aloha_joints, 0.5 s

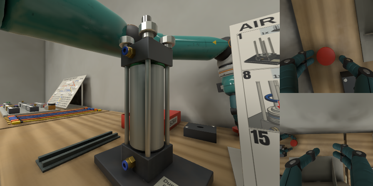R joints 122 76 -56 90 -88 104 -47, 575 -278 264, 34 0 -94, 1 -100 1, 33, tips 0 -26 145, 12 24 146, -12 24 146. L joints 120 34 -80 63 -76 80 -141, 603 -23 38, 0 -19 -98, -96 27 -5, 63, tips 0 41 145, 12 -39 146, -12 -39 146. Torso joints 382. Base. Head 34 0. Camera 169 51 129, 82 57 0, 57 -82 0
[2.091, 0.590, -1.402, 1.100, -1.324, 1.401, -2.465, 0.50, 0.000, 0.041, 0.145, 0.012, -0.039, 0.146, -0.012, -0.039, 0.146, 2.130, 1.331, -0.984, 1.576, -1.531, 1.823, -0.826, 0.26, 0.000, -0.026, 0.145, 0.012, 0.024, 0.146, -0.012, 0.024, 0.146, 0.382, 0.000, 0.000, 0.000, 0.601, 0.000]

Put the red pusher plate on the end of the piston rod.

[2.072, 0.587, -1.408, 1.104, -1.336, 1.381, -2.464, 0.52, 0.000, 0.042, 0.145, 0.012, -0.041, 0.146, -0.012, -0.041, 0.146, 2.130, 1.331, -0.984, 1.576, -1.531, 1.823, -0.826, 0.26, 0.000, -0.026, 0.145, 0.012, 0.024, 0.146, -0.012, 0.024, 0.146, 0.382, 0.000, 0.000, 0.000, 0.600, 0.000]
